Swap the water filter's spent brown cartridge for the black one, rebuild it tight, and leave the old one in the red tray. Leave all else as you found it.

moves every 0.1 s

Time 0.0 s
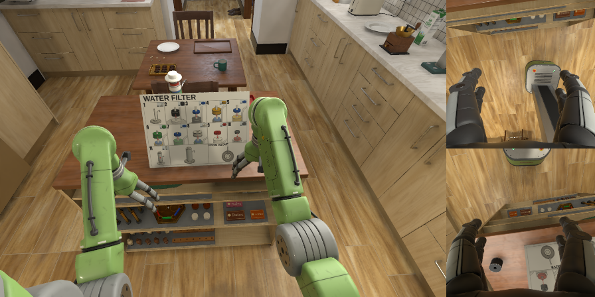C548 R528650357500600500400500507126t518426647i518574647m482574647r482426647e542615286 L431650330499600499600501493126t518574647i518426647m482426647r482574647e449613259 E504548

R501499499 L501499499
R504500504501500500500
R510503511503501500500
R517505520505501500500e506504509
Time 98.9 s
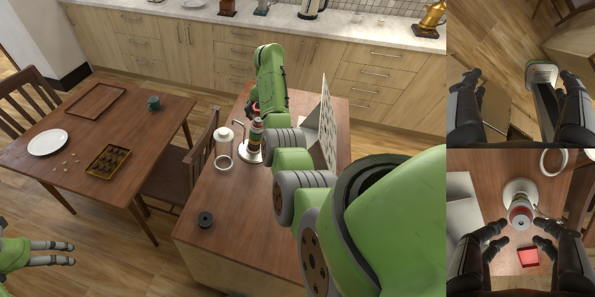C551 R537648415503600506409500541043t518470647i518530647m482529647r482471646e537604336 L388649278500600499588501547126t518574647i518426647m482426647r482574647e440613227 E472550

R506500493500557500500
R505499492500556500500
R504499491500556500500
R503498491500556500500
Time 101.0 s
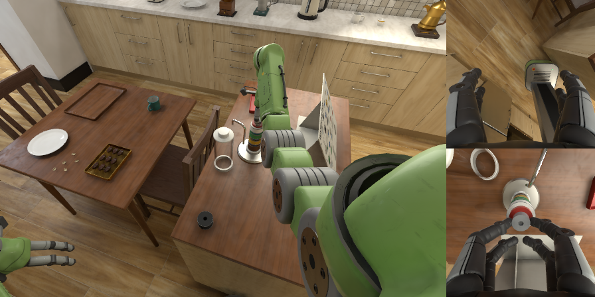C551 R539649411507600499517500599025t518481648i518522647m482509644r482489644e537605336 L388649278500600499588501547126t518574647i518426647m482426647r482574647e440613227 E472550

R499499506500444500500m500493497
R497499506500443500500m500497499
R496499506500443500500
R494499505501443500500
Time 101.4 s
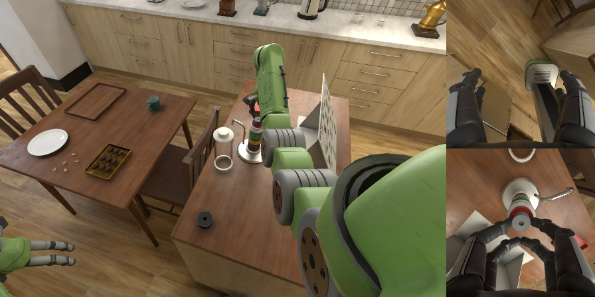C551 R539649414505600504439500579024t518481647i518522647m482506643r482493643e537604336 L388649278500600499588501547126t518574647i518426647m482426647r482574647e440613227 E472550

R493499503501444500500
R492499501500443500500
R491500499500443500500
R491500497500443500500
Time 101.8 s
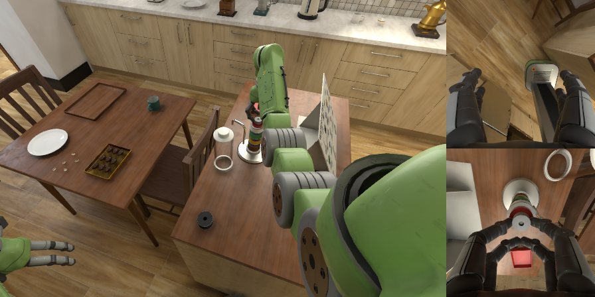C551 R536649415501600507400500509024t518481647i518522647m482506643r482493643e537604336 L388649278500600499588501547126t518574647i518426647m482426647r482574647e440613227 E472550

R492499495500443500500
R492499493500444500500
R493500492500443500500
R494500491499443500500
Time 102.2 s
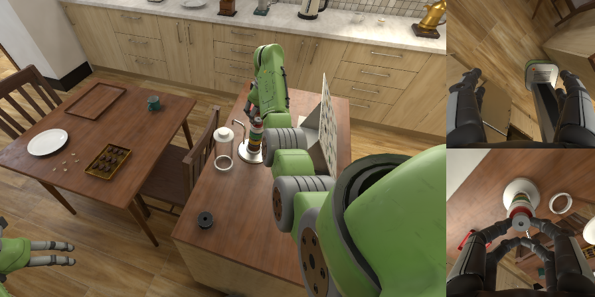C551 R533649414495600505426500433024t518481648i518522647m482506643r482493643e537603335 L388649277500600499588501547126t518574647i518426647m482426647r482574647e440613226 E472550

R496500489499443500500e500497501
R498500489500444500500
R500500489500444500500
R501500489500443500500
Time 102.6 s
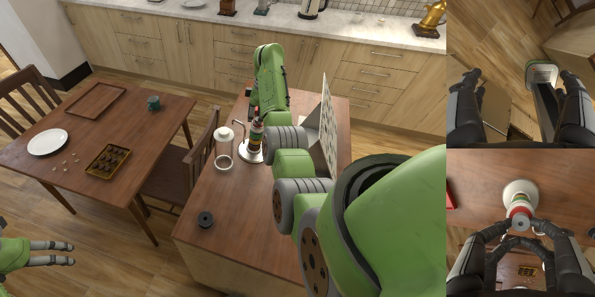C551 R531648411493600500500500400024t518481648i518521647m482506643r482493643e537601335 L388649277500600499588501547126t518574647i518426647m482426647r482574647e441612227 E472550

R503500490499443500500
R505500491499444500500
R506499492500444500500
R508499493500443500500
